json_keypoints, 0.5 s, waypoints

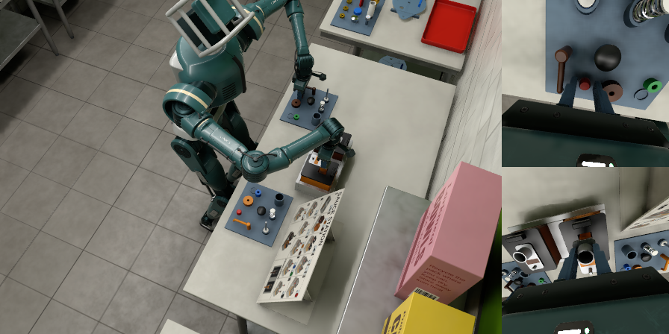R 525 -81 189, 0 0 -100, 1 -100 0, 28. L 292 315 28, 0 0 -100, 0 -100 0, 30. Base. Camera 664 -1018 1679, -22 46 -86, 91 41 -2
{"right": {"points": [525.4, -81.4, 309.0, 525.1, -57.2, 189.0, 525.4, -105.4, 189.0]}, "left": {"points": [291.5, 315.0, 147.6, 291.5, 290.2, 27.5, 291.5, 340.5, 27.6]}, "base": [0.0, 0.0, 0.000]}

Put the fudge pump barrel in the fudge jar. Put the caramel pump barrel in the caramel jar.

{"right": {"points": [524.8, -80.7, 295.7, 524.6, -70.7, 175.7, 524.7, -90.7, 175.7]}, "left": {"points": [291.4, 315.1, 147.6, 291.5, 290.3, 27.5, 291.4, 340.5, 27.6]}}
